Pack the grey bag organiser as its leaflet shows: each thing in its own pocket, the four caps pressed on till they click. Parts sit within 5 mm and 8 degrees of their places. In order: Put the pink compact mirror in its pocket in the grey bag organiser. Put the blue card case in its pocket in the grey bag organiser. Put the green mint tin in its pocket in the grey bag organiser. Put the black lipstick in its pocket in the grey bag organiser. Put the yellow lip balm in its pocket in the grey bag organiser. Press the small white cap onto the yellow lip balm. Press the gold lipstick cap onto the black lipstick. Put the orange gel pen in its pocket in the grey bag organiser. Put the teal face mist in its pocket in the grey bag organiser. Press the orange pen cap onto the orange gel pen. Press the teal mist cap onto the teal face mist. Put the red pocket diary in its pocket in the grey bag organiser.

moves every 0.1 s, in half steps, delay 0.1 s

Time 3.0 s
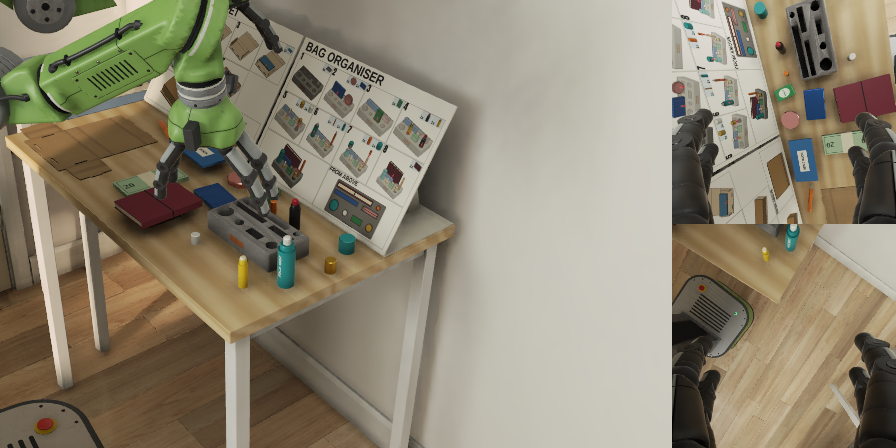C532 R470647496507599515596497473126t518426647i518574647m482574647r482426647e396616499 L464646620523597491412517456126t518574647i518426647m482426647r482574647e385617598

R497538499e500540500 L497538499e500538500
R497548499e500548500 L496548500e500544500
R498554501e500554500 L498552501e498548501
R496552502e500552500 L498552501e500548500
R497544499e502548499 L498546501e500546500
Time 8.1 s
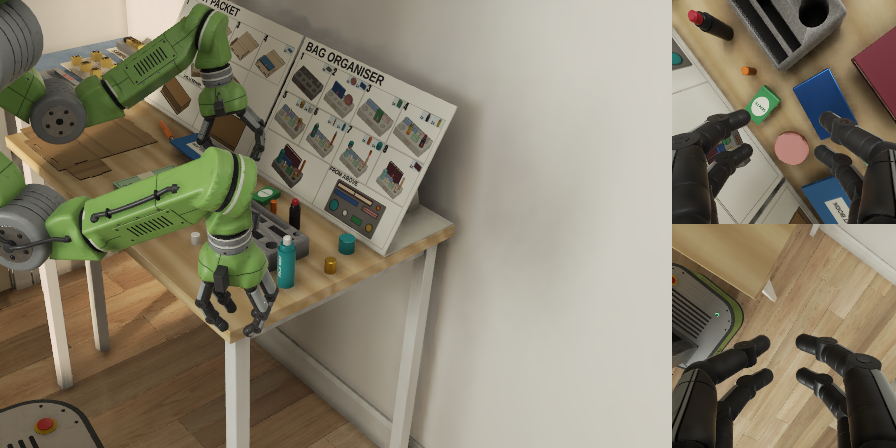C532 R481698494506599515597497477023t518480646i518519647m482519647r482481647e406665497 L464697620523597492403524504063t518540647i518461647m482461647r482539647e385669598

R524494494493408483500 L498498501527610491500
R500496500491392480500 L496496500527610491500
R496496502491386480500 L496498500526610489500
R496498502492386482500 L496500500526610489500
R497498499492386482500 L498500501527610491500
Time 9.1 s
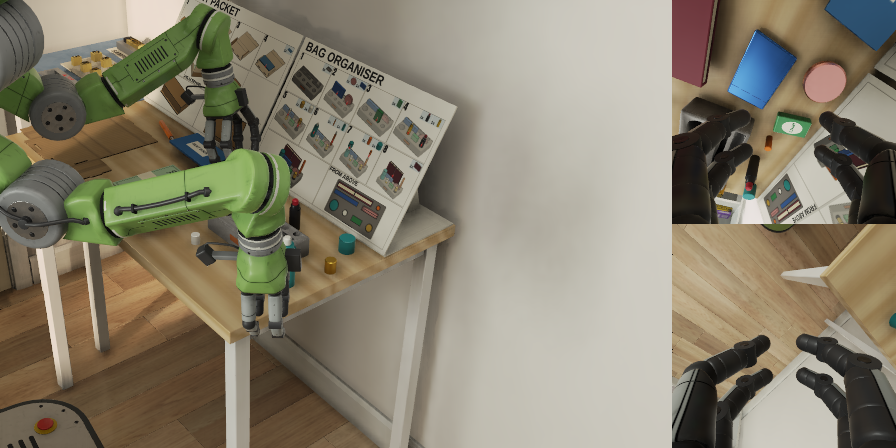C532 R489697492508599515495485599023t518480646i518519647m482520647r482481647e411654497 L464697621521597492541499591063t518540647i518461647m482461647r482539647e385666599

R500498500492388482500 L483542577511504526500
R498500501491386484500e502502499 L485552567509504522500
R496498502490386482500 L490544543507502517500
R496498500490386482500 L493528520
R497496499492388482500 L496508506503500503500
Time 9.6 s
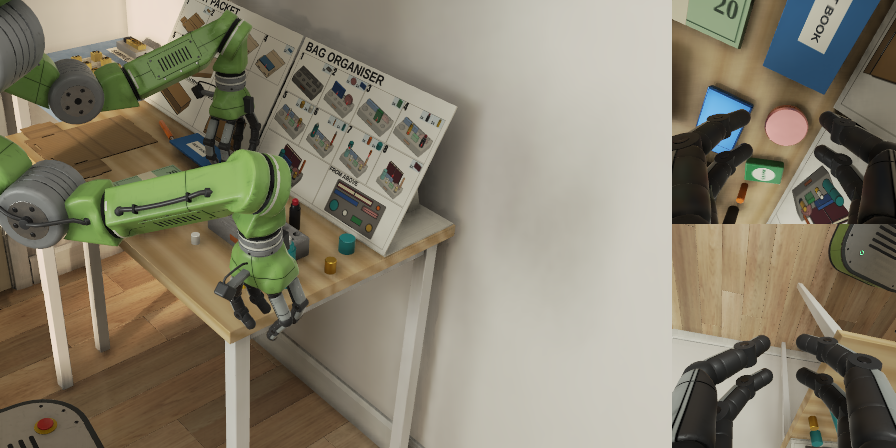C532 R489697493507599515411499546023t518480646i518519647m482520647r482481647e411655497 L461707637501600499547501588063t518540647i518461647m482461647r482539647e392661604

R497498499492386482500
R497498499492388482500
R498500501490388482500e508526499 Le498484501
R501498502490392482500e511536500
R517488519491422484500
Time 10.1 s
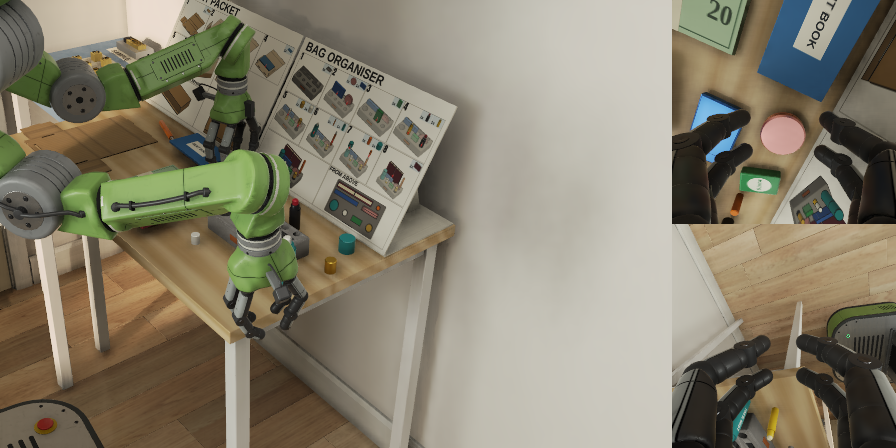C532 R488697492507599515415514449023t518480646i518519647m482520647r482481647e410653497 L460708638500600500547500588063t518540647i518461647m482461647r482539647e392660604

R533480542494458485500
R546470567492480482500
R549468584491484480500
R543466595492482477500
R534468601492480475500
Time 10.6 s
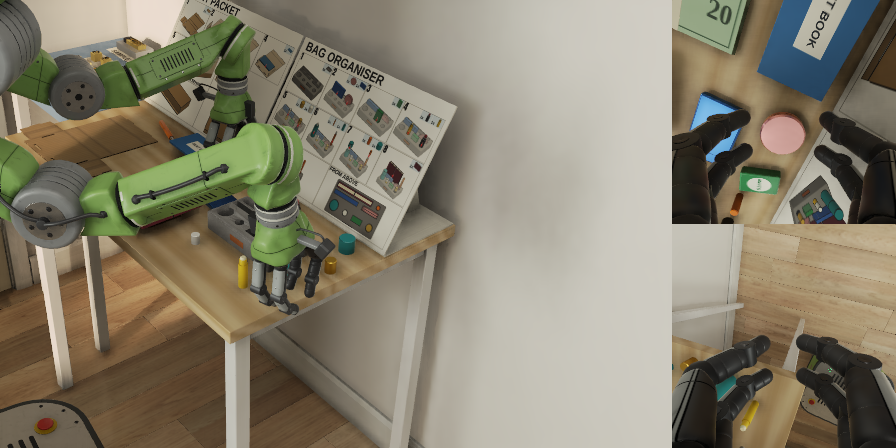C532 R498692505516598511447518417023t518480646i518519647m482520647r482481647e415656499 L460708638500600500547500588063t518540647i518461647m482461647r482539647e392659604

R521472606491480473500
R509476607491478473500
R494478607490476472500
R479482603490476472500
R463488592490476472500
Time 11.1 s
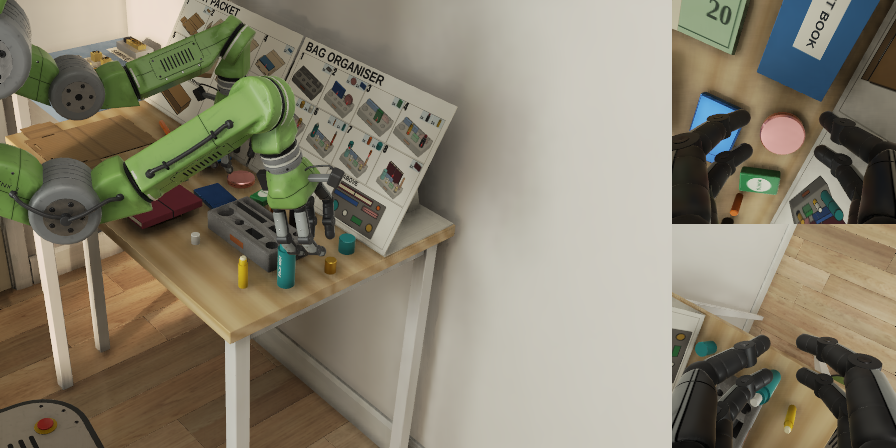C532 R504685532536593507468519407023t518480646i518519647m482520647r482481647e415658505 L460708638500600500547500588063t518540647i518461647m482461647r482539647e392659604

R451496578490476472500
R443502559489474470500
R435508541490474472500
R431514521490476472500
R429520502490476472500
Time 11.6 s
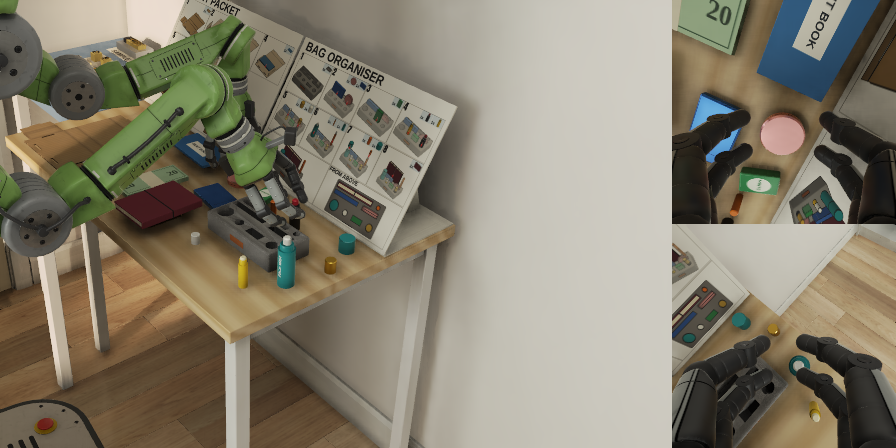C532 R492684551557582508494514401023t518480646i518519647m482520647r482481647e401664501 L460708638500600500547500588063t518540647i518461647m482461647r482539647e392659604

R430530480488476472500
R432534464488476472500
R443532457491480478500e433506409 Le501498502
R457526462493484483500e450506428 Le500496500
R476518475496492491500e472502460
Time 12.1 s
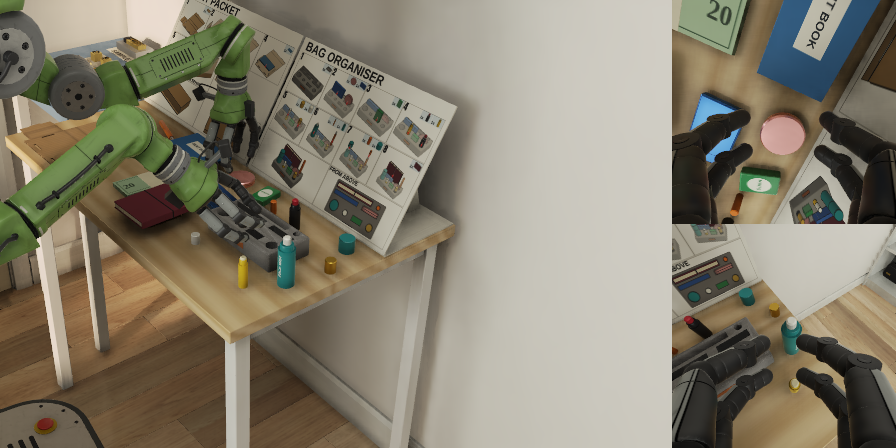C532 R475690546573567514517502402023t518480646i518519647m482520647r482481647e382666479 L460708638500600500547500588063t518540647i518461647m482461647r482539647e392659604

Re489498485
hold
R500500500500500500500
hold
R497498499
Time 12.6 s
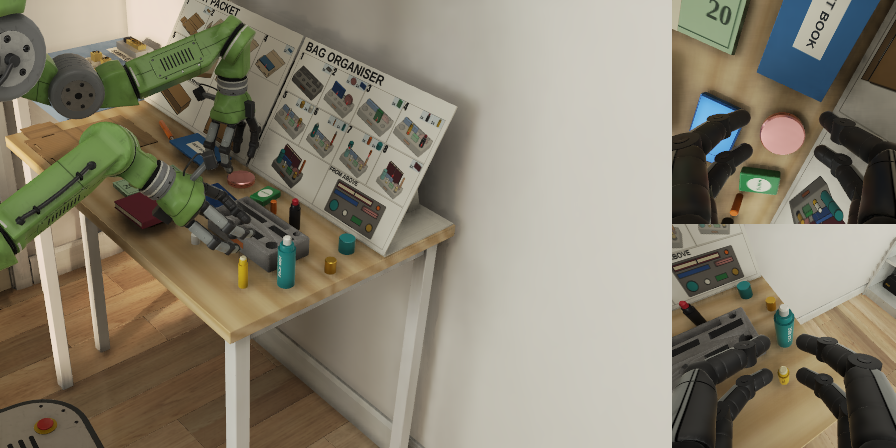C532 R473693543575564516521500402023t518480646i518519647m482520647r482481647e378666474 L460708638500600500547500588063t518540647i518461647m482461647r482539647e392659604

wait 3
R497498499 L498498501
hold
hold
L497498499
hold
R501506502500498500500
R508522503500494500500
R513534505
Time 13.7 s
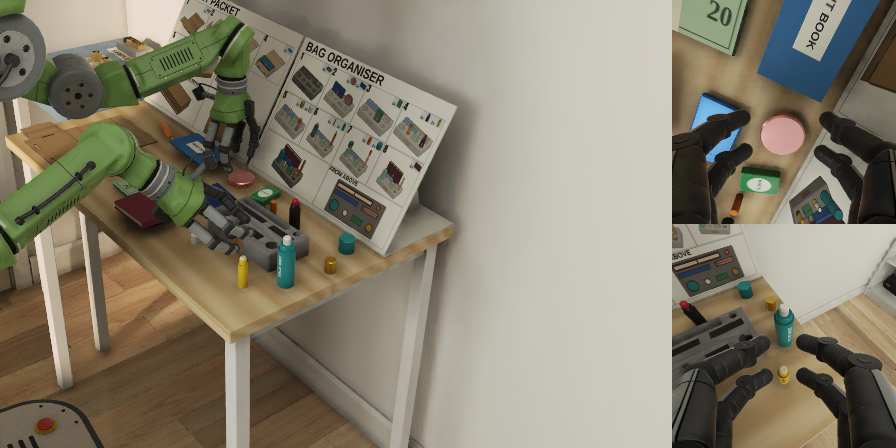C532 R473693543575564516521500402023t518480646i518519647m482520647r482481647e378666474 L460708638500600500547500588063t518540647i518461647m482461647r482539647e392659604

R512538503
R510534502500498500500
R507528501
R503518501t500504500i500495500m500494500r500505500
R500510500
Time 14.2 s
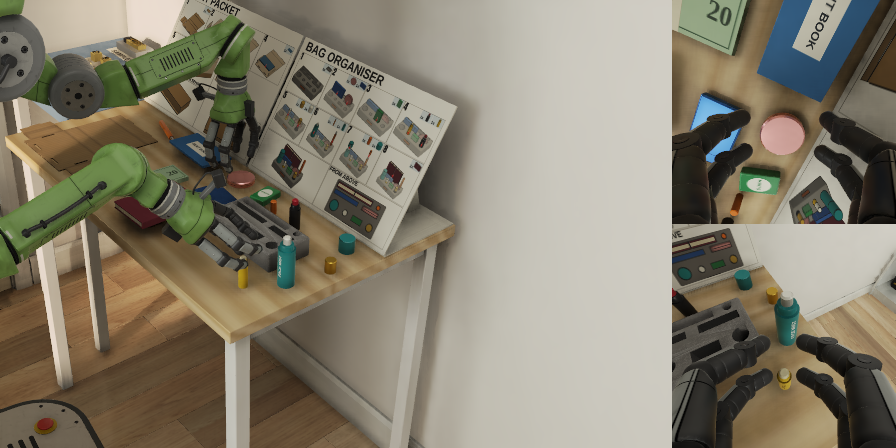C532 R476702544574564518524500403023t518480646i518519647m482520647r482481647e378669476 L460708638500600500547500588063t518540647i518461647m482461647r482539647e392659604

R500504500t500504500i500495500m500494500r500505500
Rt500504500i500494500m500494500r500506500
Rt500504500i500495500m500494500r500505500
Rt500504501i500494500m500499500r500501500
Rt500504500i500494500r500500499
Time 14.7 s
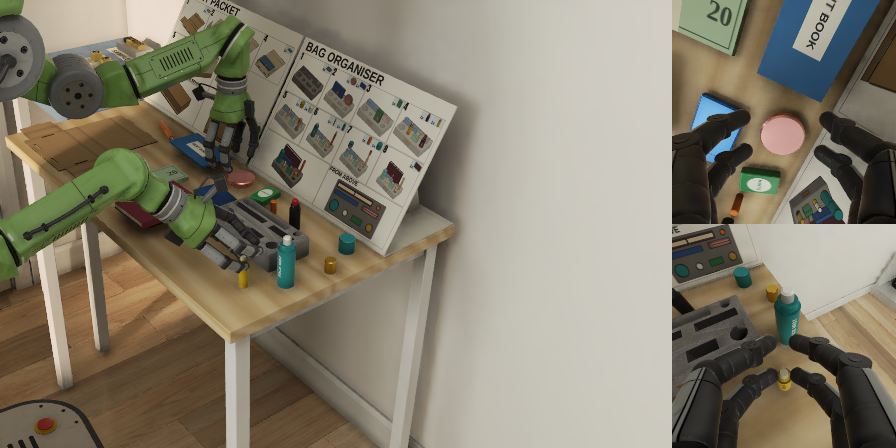C532 R476703545574564518524500403009t518487646i518512647m482513648r482486647e378669476 L460708638500600500547500588063t518540647i518461647m482461647r482539647e392659604

Rt500505500i500494500
Rt500506500m500499499
Rt500505500
Rt500502498i500495497m500493497r500506498
Rt500505496i500489494m500488495r500511496
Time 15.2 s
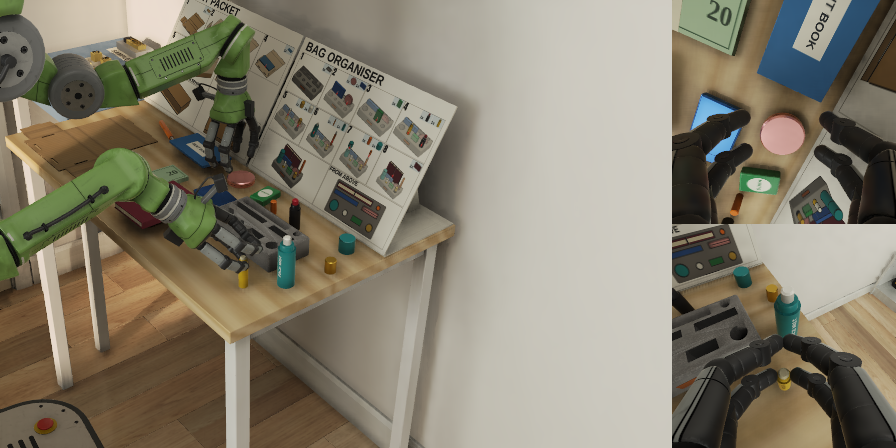C532 R476703544574564518524500403000t518493647i518507648m482513647r482486647e378669476 L460708638500600500547500588063t518540647i518461647m482461647r482539647e392659604

R499498498t500507495i500485492m500485494r500515494
R500492496t500508496
R502490490i500487494
R508492479
R511498476
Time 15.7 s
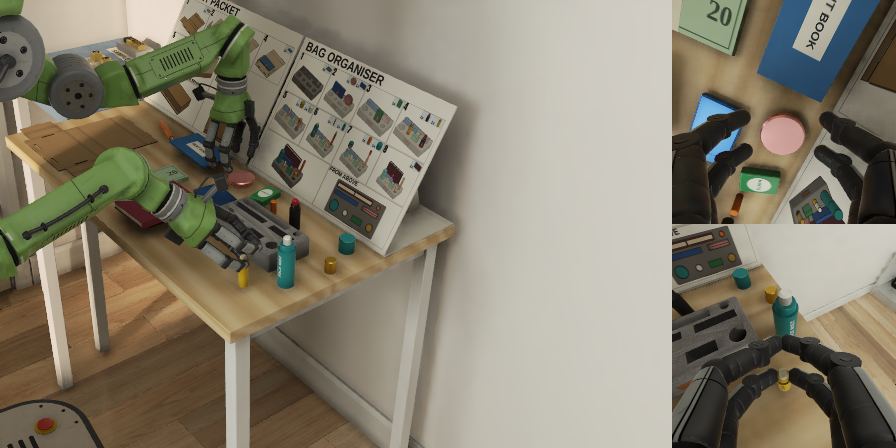C532 R477702544574565518524500403000t518493646i518504646m482511646r482487646e377669476 L460708638500600500547500588063t518540647i518461647m482461647r482539647e392659604

R507502480
R503506488
R500506496
R499504498t500506497i500489495m500488495r500512495
Rt500499499i500499498m500495498r500506497
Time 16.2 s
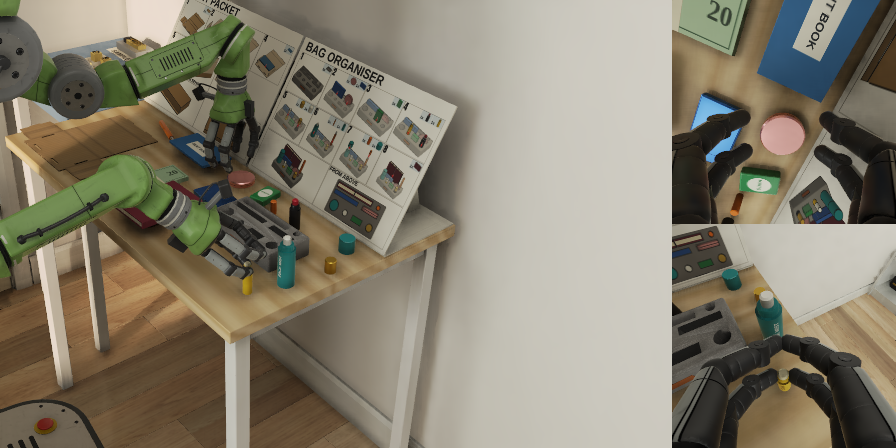C532 R479703540574564519524500403000t518493646i518504646m482511646r482487646e374668478 L460708638500600500547500588063t518540647i518461647m482461647r482539647e392659604

Rt500491501i500510500m500505500r500497500
Rt500489501i500515501m500508500r500494500
Rm500509500r500493500
Rt500495500m500506500r500495500
Rm500502500r500498500
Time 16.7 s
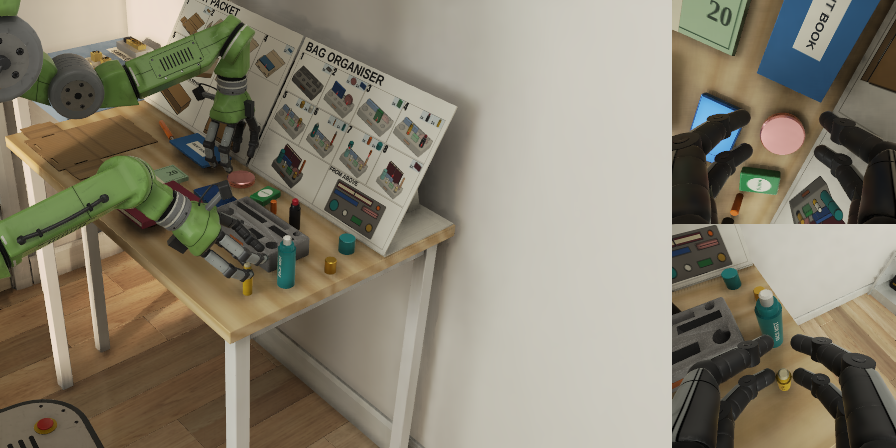C532 R479703539574564518524500403018t518482647i518516647m482517646r482482646e374668478 L460708638500600500547500588063t518540647i518461647m482461647r482539647e392659604

hold
hold
hold
R498480501
R501458502
R513440505501500497500
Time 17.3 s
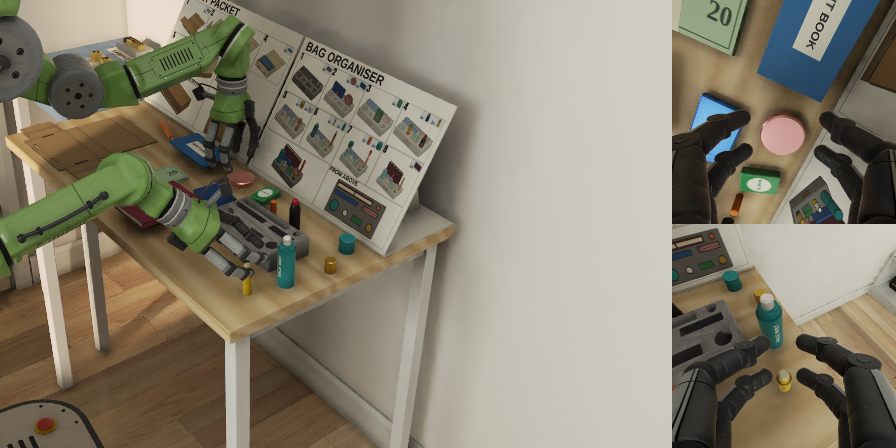C532 R479701540574564518524500403023t518480646i518519647m482520646r482480646e374668478 L460708638500600500547500588063t518540647i518461647m482461647r482539647e392659604

R528430510500502496500
R544422516500502496500
R554418520502502495500
R560418522502502495500
R561420522500502496500
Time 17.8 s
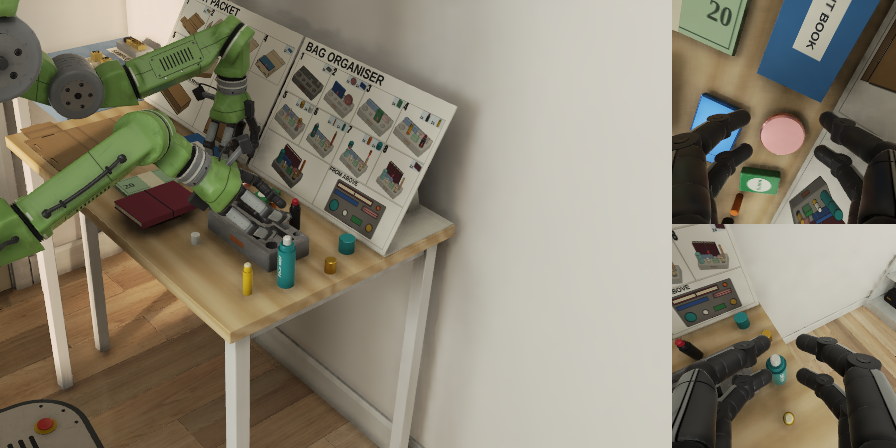C532 R489682543577561518523500403023t518480646i518519647m482520646r482480646e382668486 L460708638500600500547500588063t518540647i518461647m482461647r482539647e392659604

R564420523499502494500
R563426521501502493500
R552446519502502495500
R539470514502502495500
R520488507
